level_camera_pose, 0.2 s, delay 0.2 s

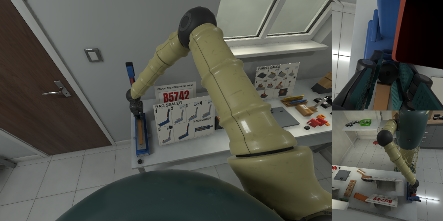R -199 739 590, -3 99 14, 100 3 6, 23. Base. Head -8 49. Camera 846, 0 76 65, 100 0 0
R450685397497599514600503506023 B500500500 E500500

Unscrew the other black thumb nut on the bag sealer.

R450685397497599513566492575018 E499499
